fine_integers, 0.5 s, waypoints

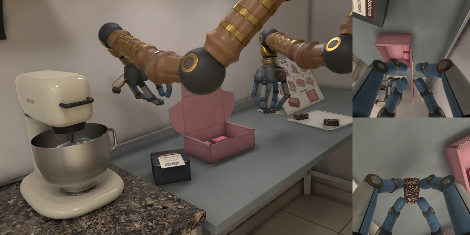R 498 -155 996, 0 0 -100, 98 20 0, 46, tips 0 -33 179, 34 2 179, 0 32 177, -32 0 178. L 676 290 1113, -6 -57 -82, 76 50 -41, 32, tips 0 26 179, 25 0 179, 0 -26 179, -25 0 179. Base. Camera -216 995 1351, 73 -63 -27, -67 -74 -8
49843,-15464,99629,-19881,-24322,89,4554,0,-3301,17885,3377,239,17854,44,3213,17746,-3210,4,17761,67572,28989,111280,12083,25469,-8398,3182,0,2584,17858,2546,13,17850,-16,-2558,17871,-2536,0,17871,0,0,0

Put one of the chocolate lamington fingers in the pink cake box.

51833,-7503,99742,-16147,-26996,-7,3101,0,-2891,17726,2746,-259,17593,-3,3059,17700,-3037,103,17695,67581,28984,111275,12083,25474,-8390,3155,0,2589,17858,2579,22,17865,-17,-2541,17897,-2570,-5,17886,4,0,-1
